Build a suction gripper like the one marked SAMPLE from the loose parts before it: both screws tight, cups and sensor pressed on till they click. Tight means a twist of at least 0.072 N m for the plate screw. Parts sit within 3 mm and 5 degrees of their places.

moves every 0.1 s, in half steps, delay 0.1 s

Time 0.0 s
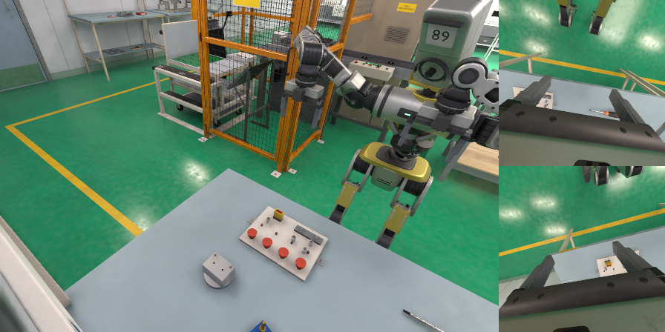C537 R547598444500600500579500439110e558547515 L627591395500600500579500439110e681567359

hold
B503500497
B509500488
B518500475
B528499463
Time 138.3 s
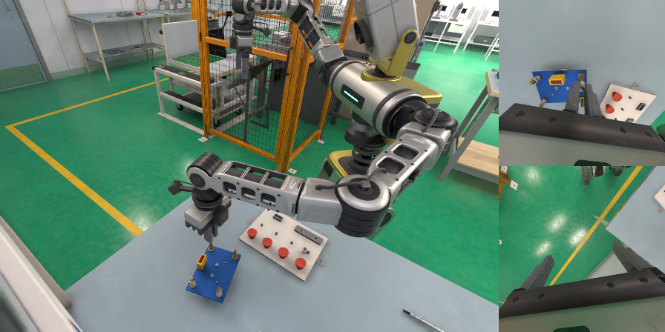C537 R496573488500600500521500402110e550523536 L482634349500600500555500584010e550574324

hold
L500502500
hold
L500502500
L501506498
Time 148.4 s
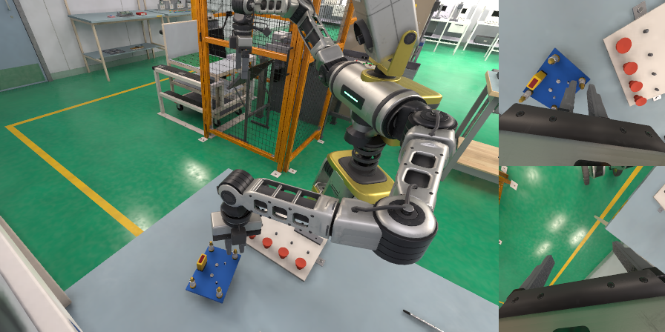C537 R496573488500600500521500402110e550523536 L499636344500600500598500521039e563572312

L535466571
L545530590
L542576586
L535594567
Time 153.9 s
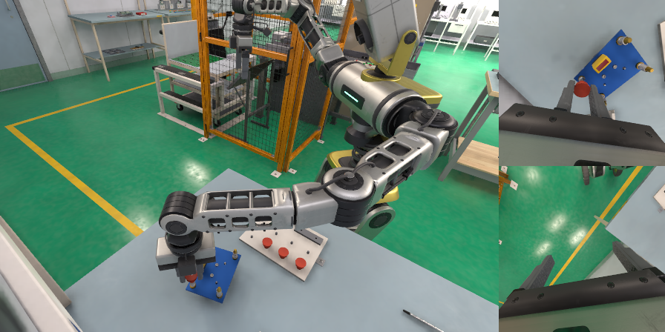C537 R496573489500600500521500402110e550523536 L474638324501600500598499521027e545574329

L500500500
L500498500
hold
hold
L499496502499500502515
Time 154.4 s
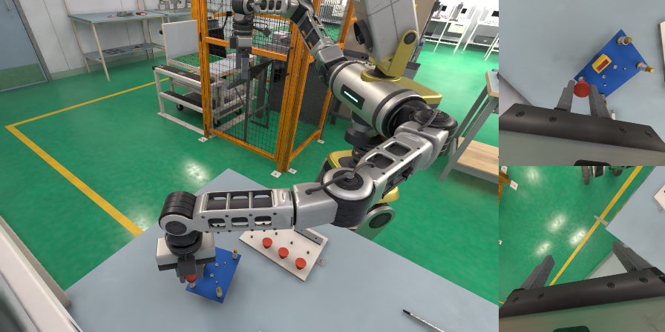C537 R496573488500600500521500402110e550523536 L474638324500600500598499521027e546574329

hold
L500498500500500500500
hold
L500490500
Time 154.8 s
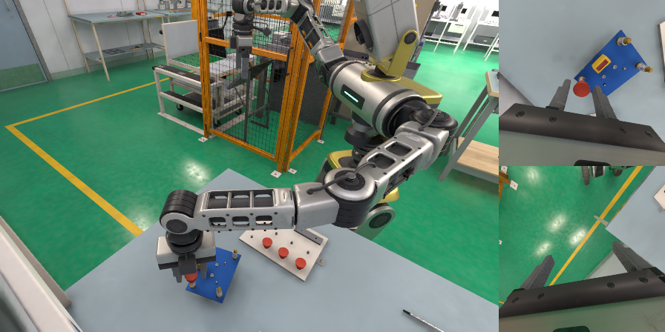C537 R496573489500600500521500402110e550523536 L474637324500600500598500521042e546574329

L500472500
L513460511
L538460529500500500504
L559466542500500500503
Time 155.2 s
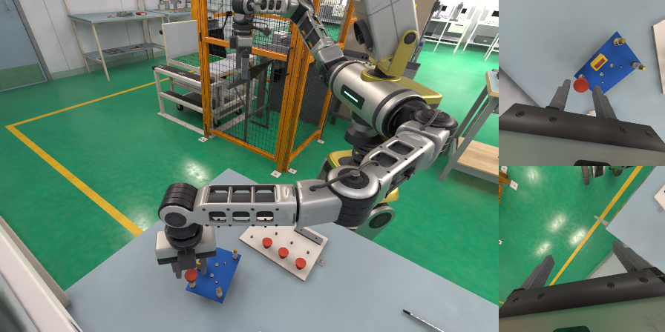C537 R496573489500600500521500402110e550523536 L476631326500600500598500521042e550570323

L578482555
L589500565
L593514569
L595524570
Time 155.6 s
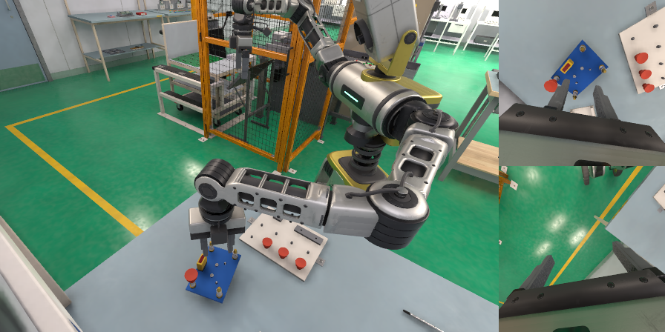C537 R496573488500600500521500402110e550523536 L493628339499600499598501520045e562570312

L593536569
L590546568
L582562561
L568572551
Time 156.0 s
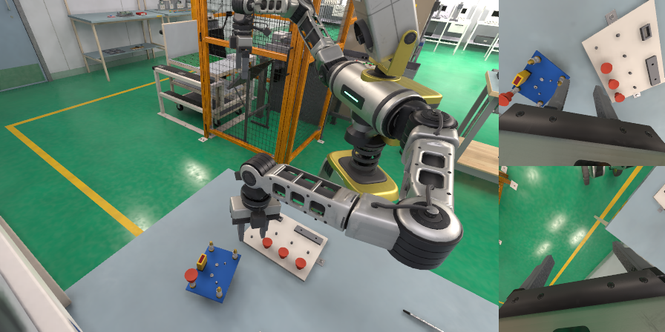C537 R496573489500600500521500402110e550523536 L513637354499600500598501520045e570574309

L543566533e504522501
L520550516e499514504
L507528505
hold
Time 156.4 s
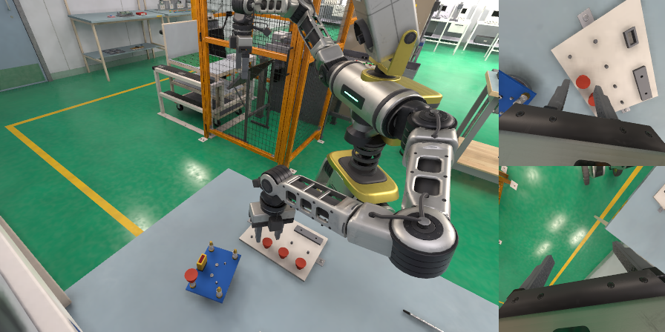C537 R496573488500600500521500402110e550523536 L521649360500600500598500521045e570578309

hold
hold
L500512500
L500522500
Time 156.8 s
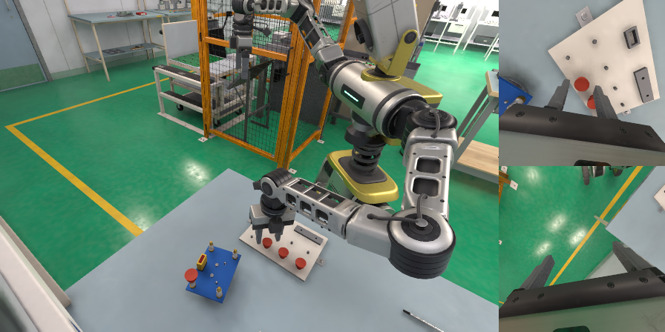C537 R496573488500600500521500402110e550523536 L521651360500600500598500521045e570579309

L500524500
L500518500
L500510500
hold
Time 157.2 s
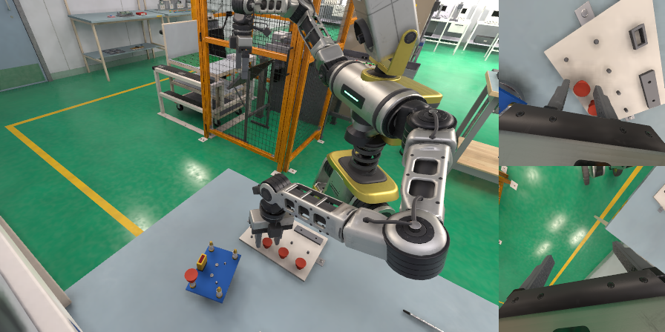C537 R496573488500600500521500402110e550523536 L521655360500600500598500520045e569580310

hold
L500500500500500500460
L500500500500500500460
L500500500500500500464
hold
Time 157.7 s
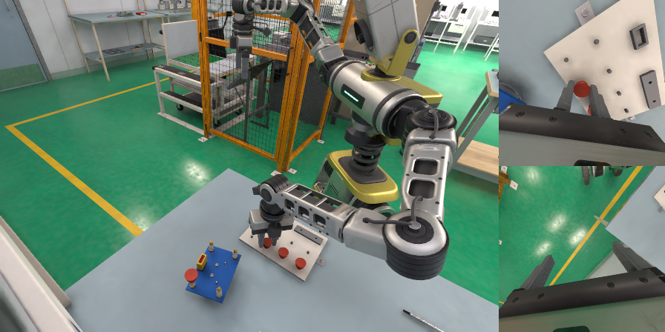C537 R496573488500600500521500402110e550523536 L521655360500600500598500520027e569580310

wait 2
L500480500
L500456500
L497426497
L493404491
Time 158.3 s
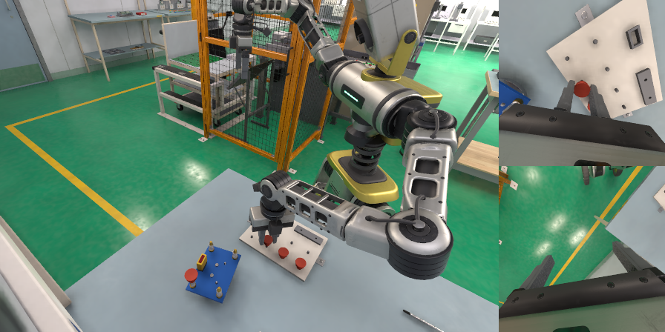C537 R496573488500600500521500402110e550523536 L521648360500600500598500521027e570577309

L475404469
L457420443
L442446422
L431470410
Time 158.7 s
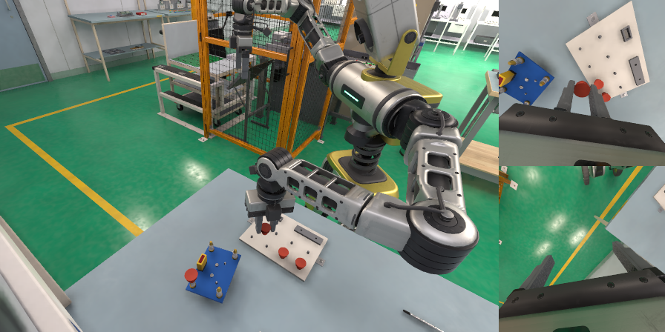C537 R496573489500600500521500402110e550523536 L514629351500600500598500520027e572570307

L428490407
L428504407
L429518409e465500519
L435530418
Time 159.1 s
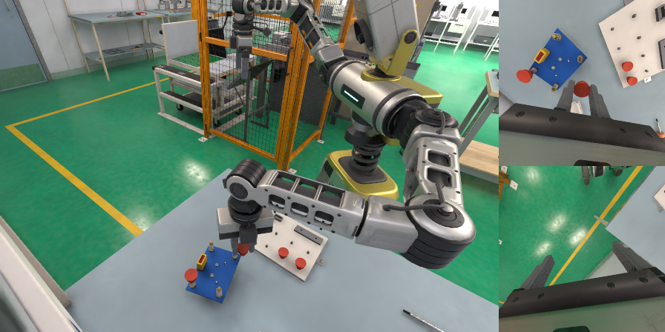C537 R496573488500600500521500402110e550523536 L499627330501600501598499521027e567569310

L452534439
L475532465
L489520485
hold
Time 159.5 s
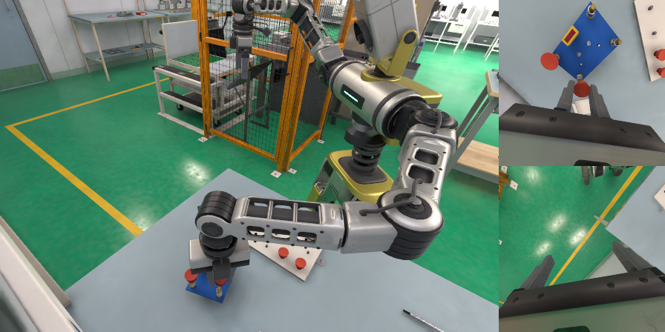C537 R496573488500600500521500402110e550523536 L491634319500600501598500521027e562572313

hold
hold
L500504500
L500508500
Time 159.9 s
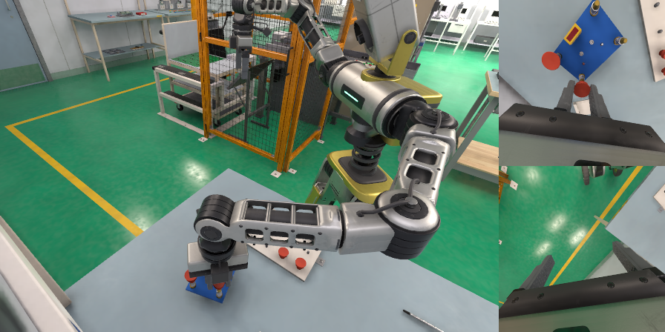C537 R496573488500600500521500402110e550523536 L490634319500600500598500520027e562572313

L499510502
L497510501
hold
L500502500
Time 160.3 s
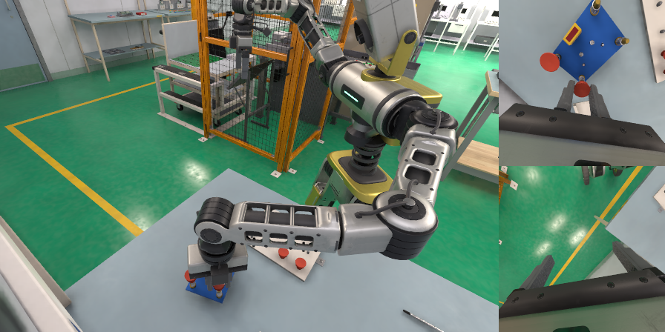C537 R496573489500600500521500402110e550523536 L490636319500600500598500521027e561572313

hold
hold
L500508500
L500516500
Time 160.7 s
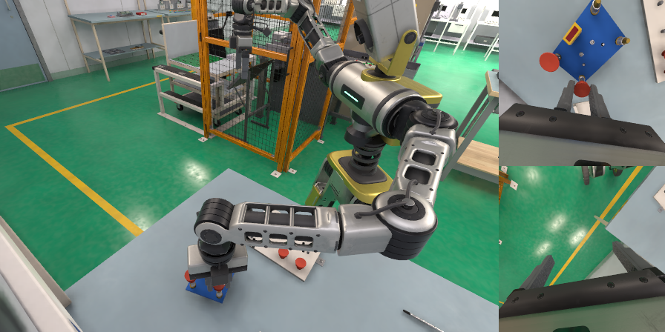C537 R496573488500600500521500402110e550523536 L490636319500600500598500520027e562573313

hold
hold
L500502500
L500498500
hold
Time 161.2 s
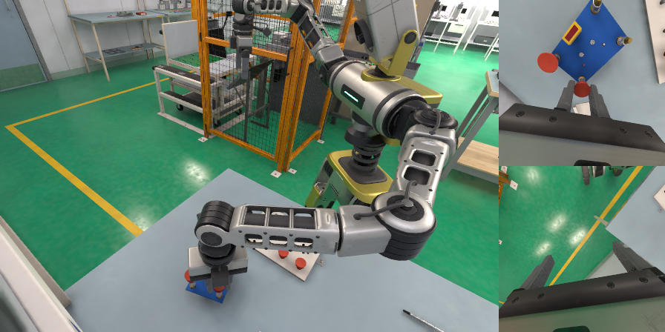C537 R496573488500600500521500402110e550523536 L490638319500600500598500520027e562573313

hold
hold
hold
L499498502500500500515
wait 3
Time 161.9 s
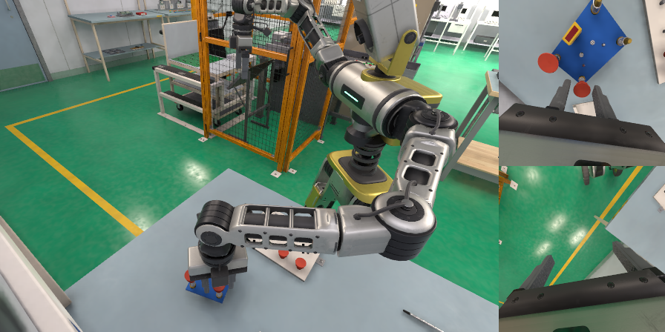C537 R496573488500600500521500402110e550523536 L490637319500600500598500520042e562573313

L500488500
L502468501
L525458518
L561466547500500500505
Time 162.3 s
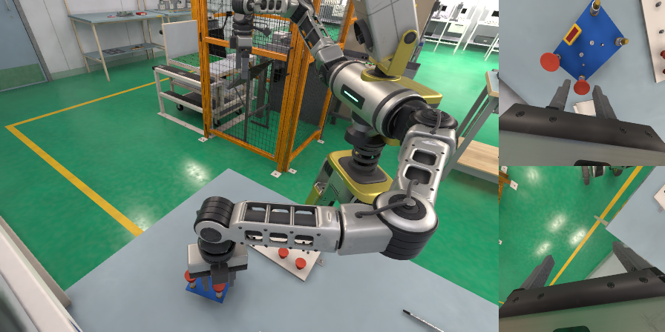C537 R496573488500600500521500402110e550523536 L491633320500600500598500520042e564571312

L588484567500500500504
L600504576
L601522579
L600536576
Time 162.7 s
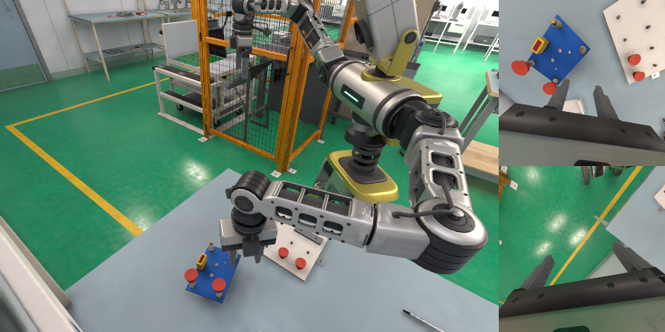C537 R496573488500600500521500402110e550523536 L510631335499600500598501520046e577571305

L595552572e531510490
L586568567
L565568550
L536558529
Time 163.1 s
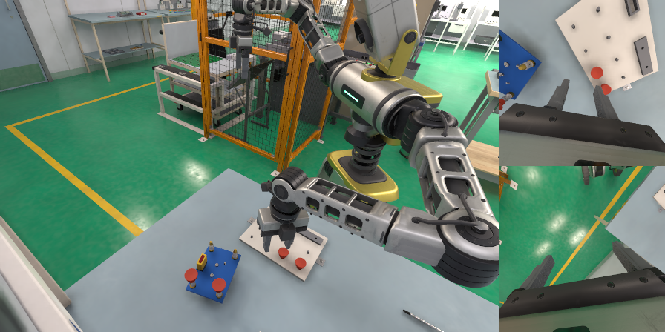C537 R496573488500600500521500402110e550523536 L529643350500600500598500520046e583574303

L515540512
L505518504
L500504500
hold
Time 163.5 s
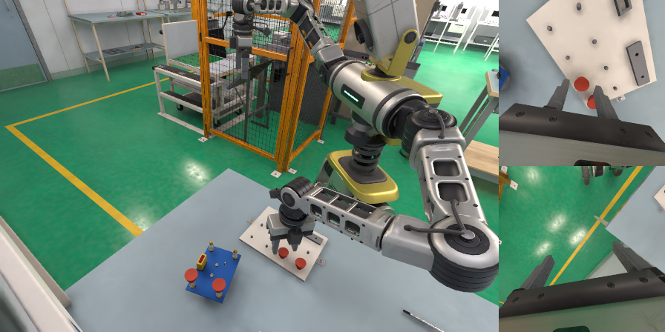C537 R496573488500600500521500402110e550523536 L532650352500600500598500520046e582576304

hold
L500512500
L500522500
L500524500
L498518499
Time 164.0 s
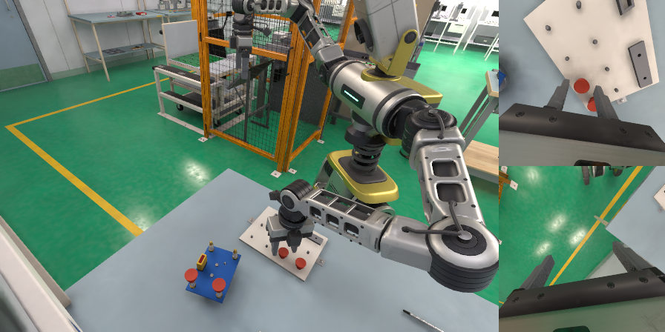C537 R496573488500600500521500402110e550523536 L532653352500600500598500520046e582578304

L500510500
hold
hold
L500500500500500500460
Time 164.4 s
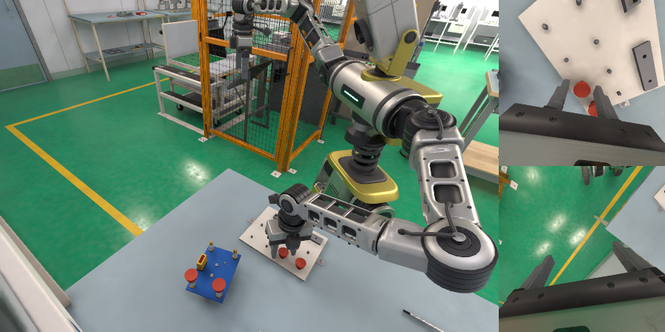C537 R496573488500600500521500402110e550523536 L532655352500600500598500520046e582578304

L500500500500500500460
L500500500500500500466
hold
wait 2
L500474500
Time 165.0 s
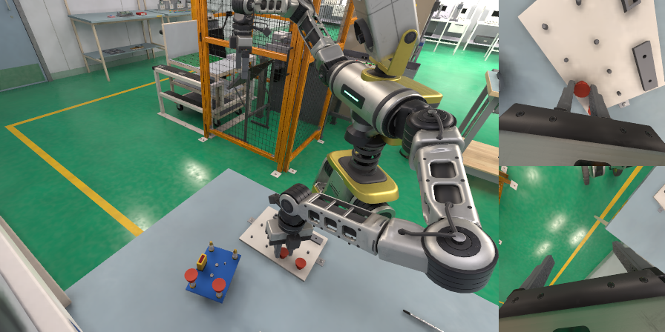C537 R496573488500600500521500402110e550523536 L532655352500600500598500520027e582578304

L498444499
L490408498
L475386499
L437398498e457464512
